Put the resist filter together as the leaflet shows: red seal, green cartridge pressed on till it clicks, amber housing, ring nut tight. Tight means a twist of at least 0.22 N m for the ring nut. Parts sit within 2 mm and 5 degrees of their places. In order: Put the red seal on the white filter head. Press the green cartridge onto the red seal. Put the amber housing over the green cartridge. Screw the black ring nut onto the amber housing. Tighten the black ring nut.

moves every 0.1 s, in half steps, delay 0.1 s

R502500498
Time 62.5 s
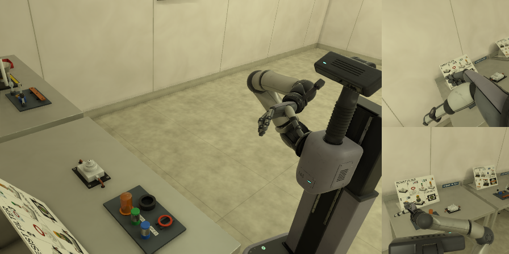C531 R564601419496535406400494502081t513490603i518589604m503590605r489590602e573611528

R502496498
R502490498e500490500
R502478500e500478500
R502464500e500464500
R502454500e500454500
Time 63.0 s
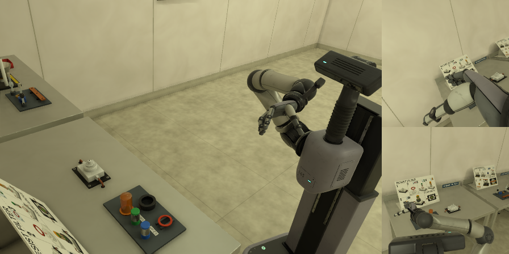C531 R564599419496535406400494502081t513490603i518589604m503590605r489590602e573610528

R502442498e502448500
R502436498e504444497
R502438498e502446498
R502444498e500448500
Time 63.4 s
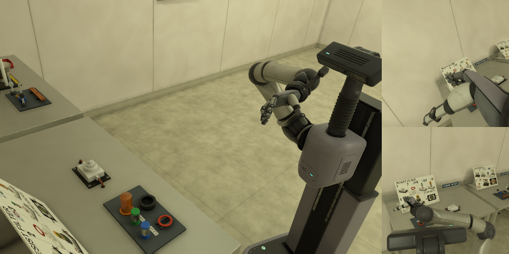C531 R564589419496535406400494502081t513490603i518589604m503590605r489590602e573600528

R502448498e500448500
R502448498e500448500
R502448498e500448500
R502446500e500448500
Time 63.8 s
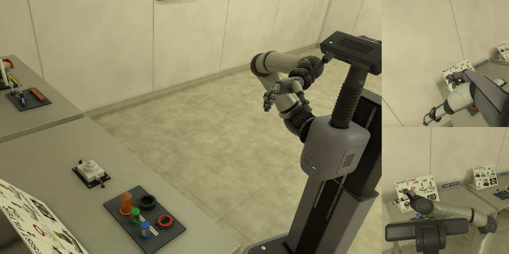C531 R564581419496535406400494502081t513490603i518589604m503590605r489590602e573593528

R502448500e500448500
R502446500e500448500
R502448498e500448500
R502448498e500448500
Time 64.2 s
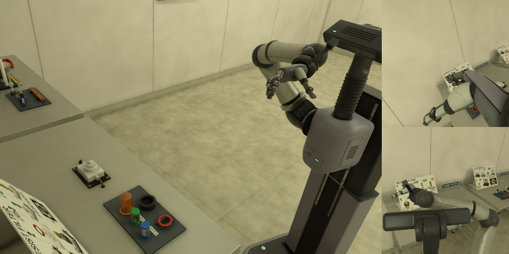C531 R564572419496535406400494502081t513490603i518589604m503590605r489590602e573584528

R502450498e500448500
R502448498e500448500
R502448498e500448500
R502448498e500448500
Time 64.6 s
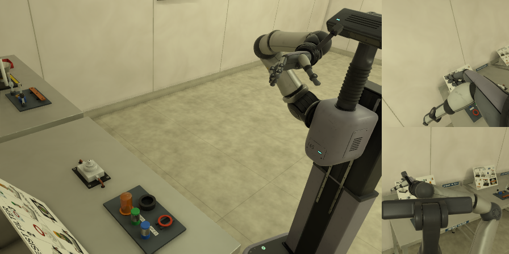C531 R564562419496535406400494502081t513490603i518589604m503590605r489590602e573573528

R502448498e500448500
R502448498e500448500
R502448500e500448500
R502448500e498448500
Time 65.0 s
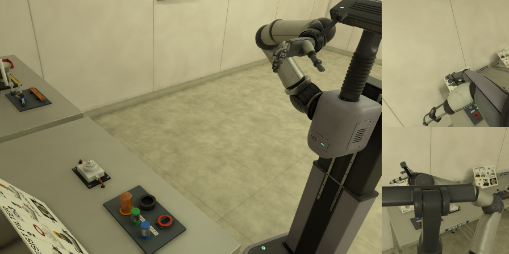C531 R564553419496535406400494502081t513490603i518589604m503590605r489590602e573564527

R502450500e498448502
R500458498e496450503
R500468498e498460502
R502480498e498474500
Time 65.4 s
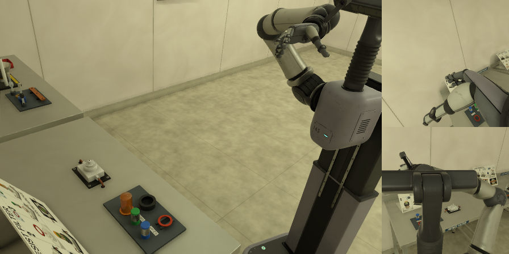C531 R564546419496535406400494502081t513490603i518589604m503590605r489590602e573558528

R502490498
hold
hold
hold
B501498503
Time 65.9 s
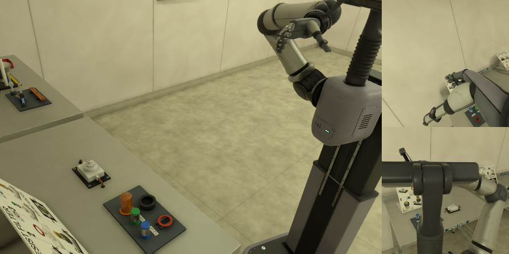C531 R564544419496535406400494502081t513490603i518589604m503590605r489590602e573554528

B503492511
B507484521
B511476532
B515469542
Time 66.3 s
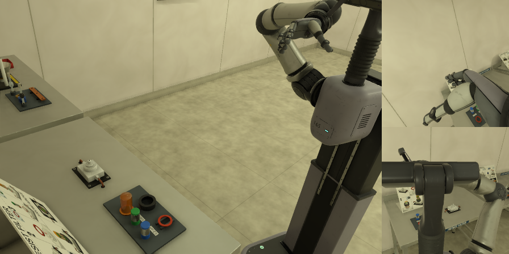C531 R564543418499535406400493499081t513490603i518589604m503590605r489590602e569554528

B518462552
B521457561
B524452568
B527448573
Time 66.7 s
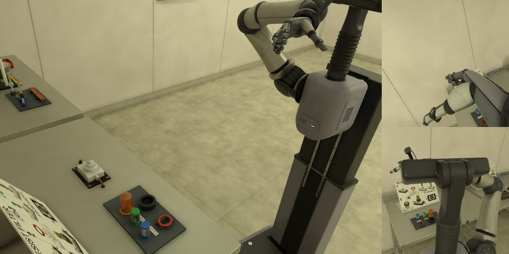C531 R561543417515535407402493482081t513490603i518589604m503590605r489590602e545554525

B528444578
B529442581
B530441583
B531442583
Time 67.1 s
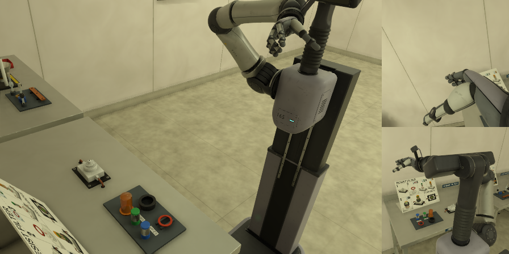C531 R558543415533535412407494463081t513490603i518589604m503590605r489590602e524554519

B530443581
B528445578
B526447574
B524451568
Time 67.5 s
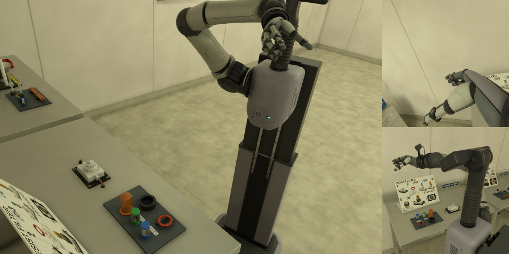C531 R555544412553535422419494442081t513490603i518589604m503590605r489590602e498554504

B522457560
B518463552
B515469543
B511476533
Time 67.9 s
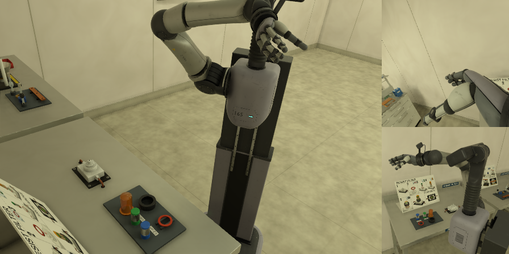C531 R554544408566535433431494428081t513490603i518589604m503590605r489590602e481554489

B507484522
B503493511
hold
hold
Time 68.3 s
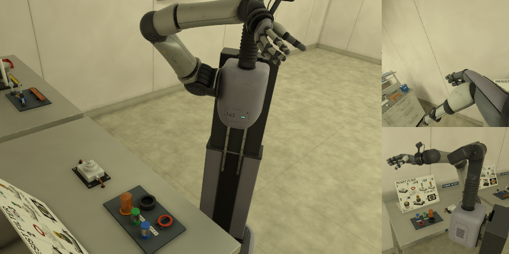C531 R553544407570535438436494423081t513490603i518589604m503590605r489590602e476554482

hold
hold
R498500500
Rm500498500
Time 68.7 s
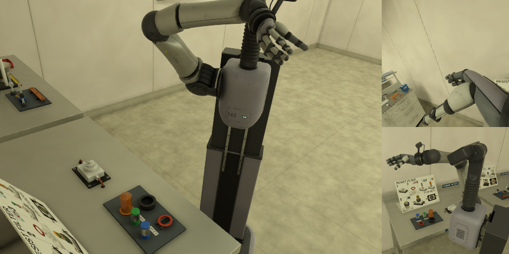C531 R554543407570535438436494424081t513490603i518589604m503590605r489590602e475554483

Ri498500500m500483498r500489501
Ri496500500m500460486r500467495
Ri496500500m501453466r501449473
Ri497500500m502467462r502457459
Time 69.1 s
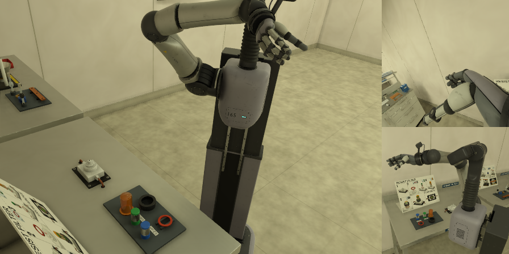C531 R554544407570535438436494424077t513490603i516589604m503569602r489575603e475554483

Rm502487473r502480461
Rr501496478
Rm500500496
hold
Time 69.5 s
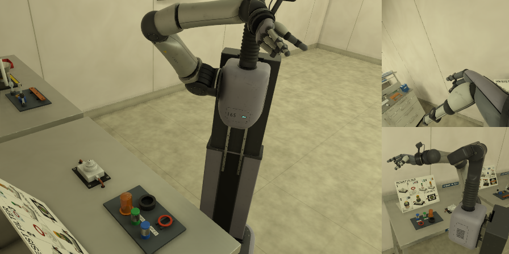C531 R554544407570535438436494424061t513489603i513589604m505537564r492534558e475554483

R504506497502500500500r500500499
R508532486508504498500
R513576473520510496500
R518634458533518493500e526500468
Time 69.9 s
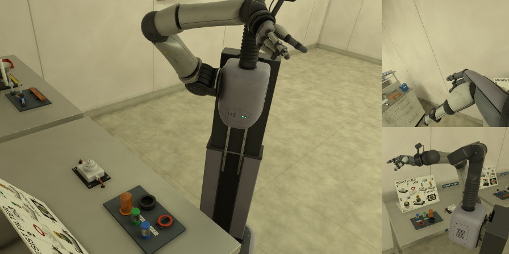C531 R554546406570536438435496424061t513489603i513589604m505537563r492534556e476555482

R517690450547528491500e539500458
R507742452557538489500e549502448
R486782470561552490500e557508436
R458806496560564496500e564516430
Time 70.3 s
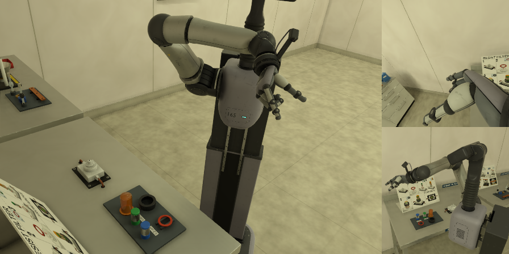C531 R556586398560551439422522442061t513489603i513589604m505537563r492534556e484555473

R426812527556574503500e570522429
R393798558547582511500e574528430
R366766585536586519500e577532436
R347720605524584528500e576536442
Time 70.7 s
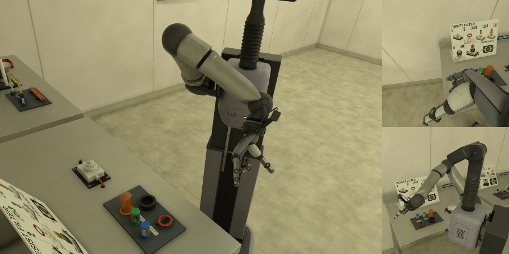C531 R539638405529572437405529490061t513489603i513589604m505537563r492534556e496560461

R341672615513578534500e572536449
R345622612503568536500e565536457
R359580601495558538500e559532466
R384546584492546532500e548528474
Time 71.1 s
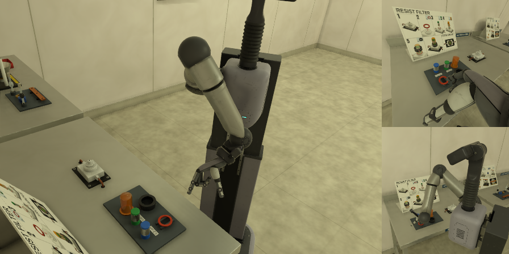C531 R512663424487576436406510531061t513489603i513589604m505537563r492534556e507565453

R415524564491532526500e535522481
R447510541493520518500e522514490
hold
R491500508
